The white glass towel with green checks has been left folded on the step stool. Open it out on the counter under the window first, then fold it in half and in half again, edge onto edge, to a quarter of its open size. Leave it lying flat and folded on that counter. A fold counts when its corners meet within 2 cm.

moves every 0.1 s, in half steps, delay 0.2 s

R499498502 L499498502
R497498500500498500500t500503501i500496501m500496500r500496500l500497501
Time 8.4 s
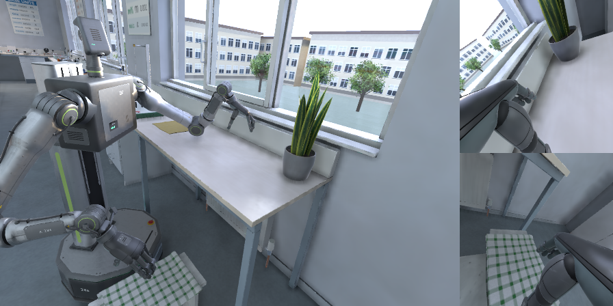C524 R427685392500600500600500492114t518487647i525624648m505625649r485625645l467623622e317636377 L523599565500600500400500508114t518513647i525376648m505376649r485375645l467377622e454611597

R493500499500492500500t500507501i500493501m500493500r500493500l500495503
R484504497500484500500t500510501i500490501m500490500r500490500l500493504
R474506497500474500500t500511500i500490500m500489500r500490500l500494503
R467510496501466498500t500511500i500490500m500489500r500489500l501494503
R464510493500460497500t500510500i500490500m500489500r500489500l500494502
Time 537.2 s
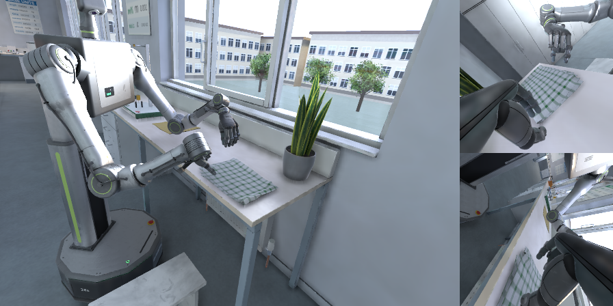C524 R485614464548577542441492581055t518506648i518605649m508552589r489548578l475546571e403608414 L502611528506599487461514591029t518468648i525421649m505421649r485420645l468417630e425606582

R500528503491492492500
R500534500
R497536500
R497528500
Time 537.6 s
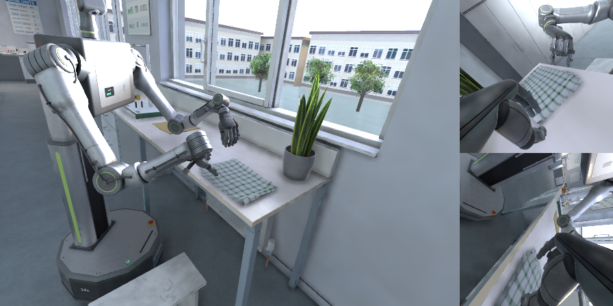C524 R485618464550577541434503575055t518506648i518605649m508552589r489548578l475546571e405608418 L502611528506599487461514591029t518468648i525421649m505421649r485420645l468417630e425606582

R497520500
R499510502
hold
hold
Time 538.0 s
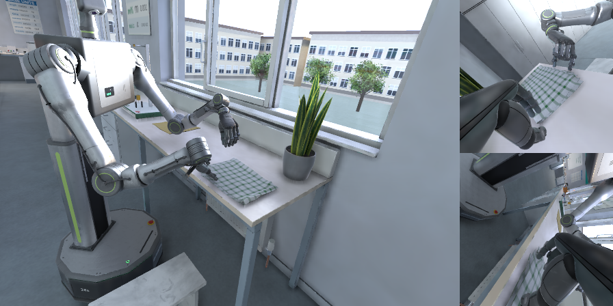C524 R485623464550577540434503575055t518506648i518605649m508552589r489548578l475546571e403610419 L502611528506599487461514591029t518468648i525421649m505421649r485420645l468417630e425606582

R497498500
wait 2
R498500499
R497502497
R495506496502498501500
R494508498
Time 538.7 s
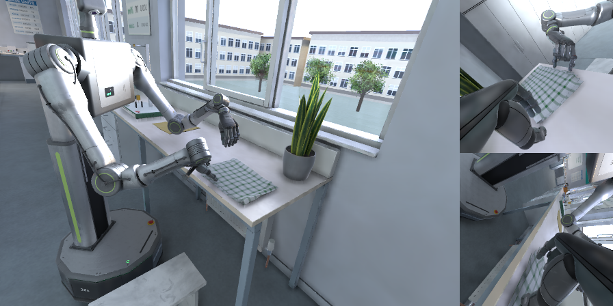C524 R485624464550577540434503575055t518506648i518605649m508552589r489548578l475546571e403610419 L502611528506599487461514591029t518468648i525421649m505421649r485420645l468417630e425606582

R494508498
R494506498502500501500
hold
hold
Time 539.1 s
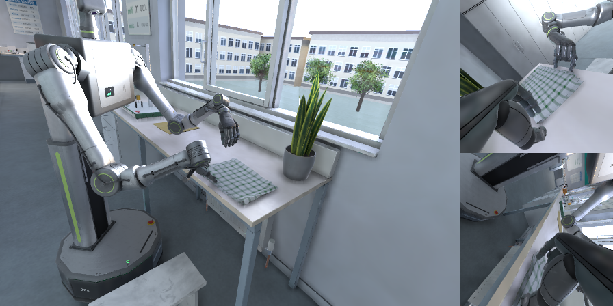C524 R485626464549577541434502575055t518506648i518605649m508552589r489548578l475546571e402610419 L502611528506599487461514591029t518468648i525421649m505421649r485420645l468417630e425606582

hold
R499500502
R499502502
hold
hold
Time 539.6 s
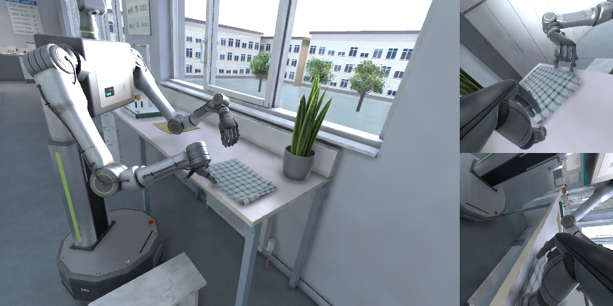C524 R485626463549577542434502575055t518506648i518605649m508552589r489548578l475546571e402610419 L502611528506599487461514591029t518468648i525421649m505421649r485420645l468417630e425606582

hold
R499500502
hold
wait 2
R497500500
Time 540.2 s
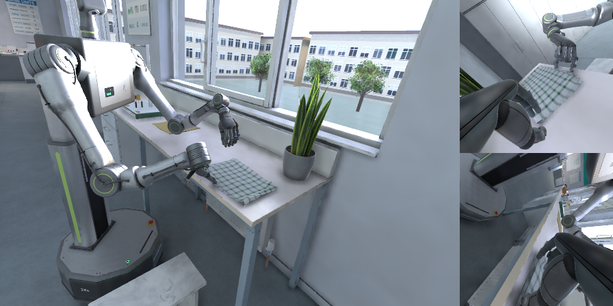C524 R485627463549577542434502575055t518506648i518605649m508552589r489548578l475546571e402610419 L502611528506599487461514591029t518468648i525421649m505421649r485420645l468417630e425606582

R497502500
hold
hold
hold
hold
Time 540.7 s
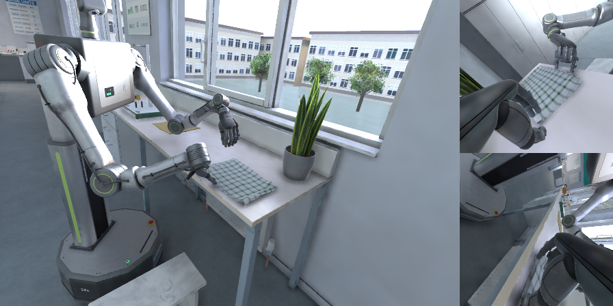C524 R485627463549577542434502575055t518506648i518605649m508552589r489548578l475546571e402611419 L502611528506599487461514591029t518468648i525421649m505421649r485420645l468417630e425606582

R497500500
hold
hold
hold
R499500502
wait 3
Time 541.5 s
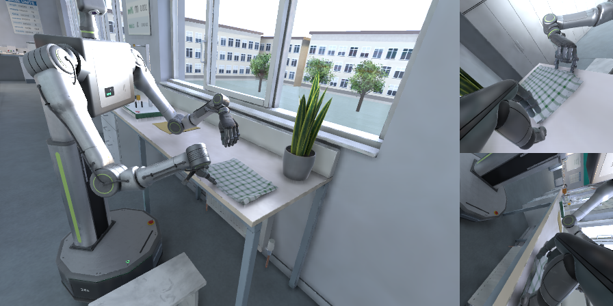C524 R485628463549577542434502575055t518506648i518605649m508552589r489548578l475546571e402611419 L502611528506599487461514591029t518468648i525421649m505421649r485420645l468417630e425606582

R497500500
R497502500
hold
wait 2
R500502500
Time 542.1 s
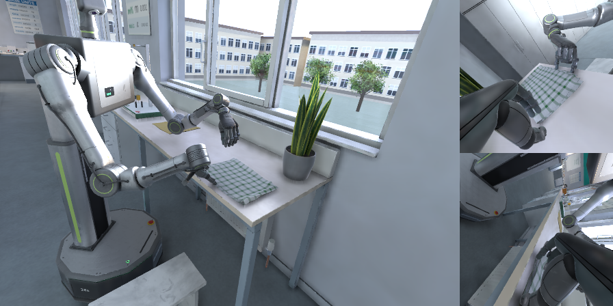C524 R484628463549577542434502575055t518506648i518605649m508552589r489548578l475546571e401611419 L502611528506599487461514591029t518468648i525421649m505421649r485420645l468417630e425606582

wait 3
R499502502
hold
hold
R497502503t500496500i500504500
R496500505t500494500i500506500
R495500506t501493500i501507500
R492500506i501506500
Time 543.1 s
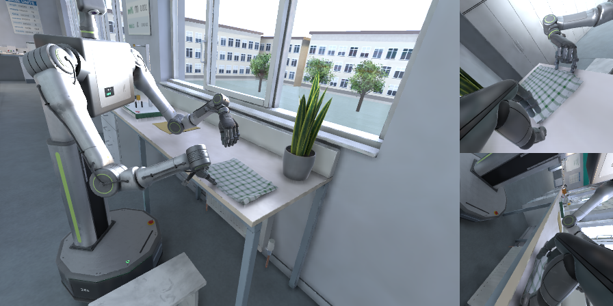C524 R484628463549577542433501575055t517506648i517605649m508552589r489548578l475546571e401611419 L502611528506599487461514591029t518468648i525421649m505421649r485420645l468417630e425606582

hold
Rt501499500i501501500
Rt501508501i501491501m500500498r500500499l500500499
Rt501519501i501481501m500500496r500500497l501500497
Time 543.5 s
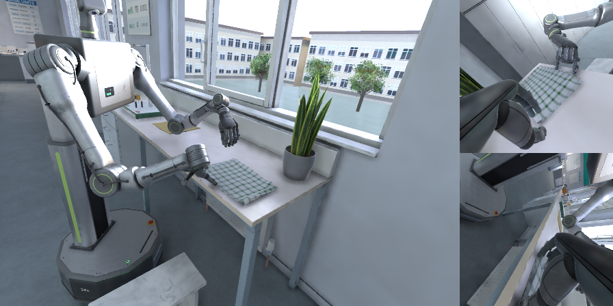C524 R484628464549577542434502575065t517499648i517612649m508552589r489548578l475546571e401611420 L502611528506599487461514591029t518468648i525421649m505421649r485420645l468417630e425606582

Rt502529500i502471500r500500496
R500500500m500500496l501501497
Rt501514498i502485498m500500496r500500497l501501497
Rt501512497i501486497m500500496r500500497l501501497
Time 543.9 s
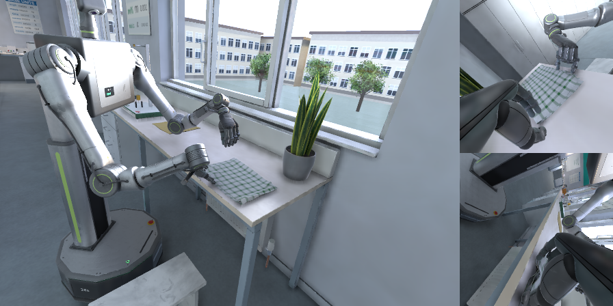C524 R483628464549576542434501575042t517515649i517597650m508552585r489548576l475546569e401611420 L502611528506599487461515591029t518468648i525421649m505421649r485420645l468417630e425606582

Rt501507498i501491498m500500496r500500497l500500497
Rt500494501i499505501m500499504r500500502l500499502
Rt500486502i499515502m500500504r500499504
Rt500480501i499521501
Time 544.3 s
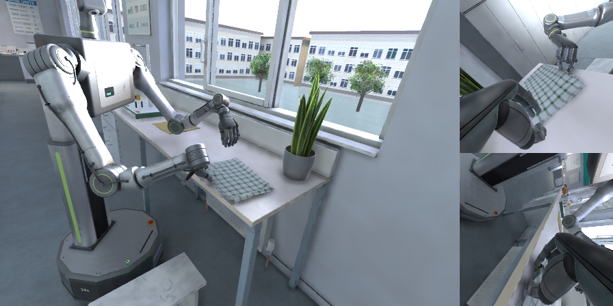C524 R484628464549577542434501575015t518532646i519579647m508552580r489548572l475548565e401611420 L502611528506599487461514591029t518468648i525421649m505421649r485420645l468417630e425606582

Rt501479500i500522500m500500503r499500503l500500502
Rt501479499i501522499m500500504l500500502
Rt501480498i501520498l500500502
Rt501482498i502518498r500501502l500500502
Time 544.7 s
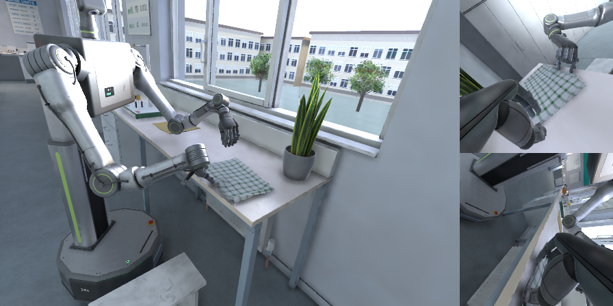C524 R484628464549577542434502575043t517514648i517598649m508552585r489547576l475546568e401611420 L502611528506599487461514591029t518468648i525421649m505421649r485420645l468417630e425606582

Rt501486498i502513498
Rt501492499i502506500
Rt500498500i499495502
Rt500503501i499488503
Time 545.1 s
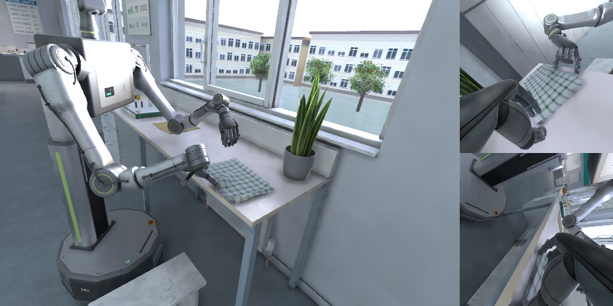C524 R484629464549577542434502575077t518491646i519621647m508552588r488548579l474546571e401611420 L502611528506599487461514591029t518468648i525421649m505421649r485420645l468417630e425606582

Rt500506501i499487502
Rt500510501i500489501
Rt499509501i500492500
hold
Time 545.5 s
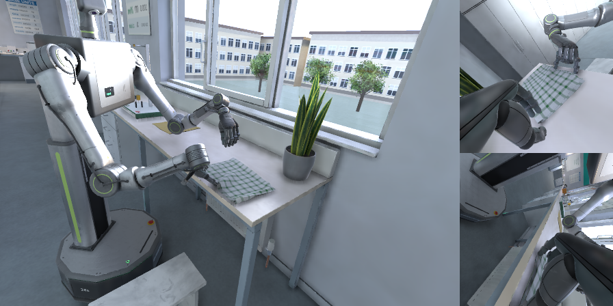C524 R484628464549577542434502575073t518492647i518614649m508552588r488548579l474546571e401611420 L502611528506599487461514591029t518468648i525421649m505421649r485420645l468417630e425606582

hold
Ri501498501
Ri501499501
L499496502
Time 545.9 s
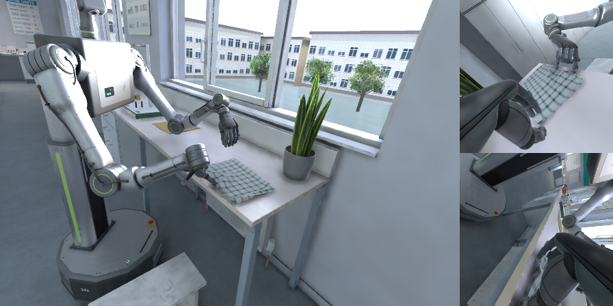C524 R484628464549577542434501575062t517500648i517607649m508552588r488548579l474546571e401611420 L502611528506599487461514591029t518468648i525421649m505421649r485420645l468417630e425606582

R499490502t500501500i501500500e503490503 L499488502e506486499
R499474502e503474503 L499472502e506472499
R499454502i501502500e504458501 L497454500e506456499
R497438500i500503500e506448499 L497440500e508446499
R497438500e507446498 L497438500e508444499
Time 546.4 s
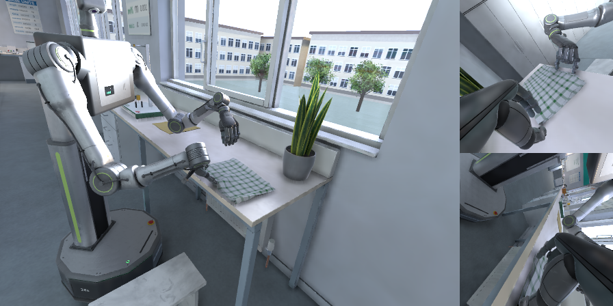C524 R484626464549577542434502575061t518501648i518607649m508552588r488548579l474546571e401610420 L503608528506599487461514591029t518468648i525421649m505421649r485420645l468417630e426604582

R497444500e506448499 L497444500e506446499
R499450502e504448501 L497450500e503448500
R499450502e504448501 L499450502e503446500
R497448500e504446501 L499448502e503446500
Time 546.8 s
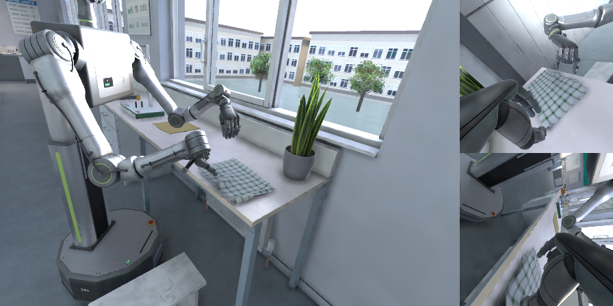C524 R484616464549577542434502575062t518501648i518610649m508552588r488548579l474546571e401601419 L502598528506599487461514591029t518468648i525421649m505421649r485420645l468417630e426595582

R497452500e502448501 L497452500e501448498
R497466500e500456503 L497466500e497456497
hold
hold
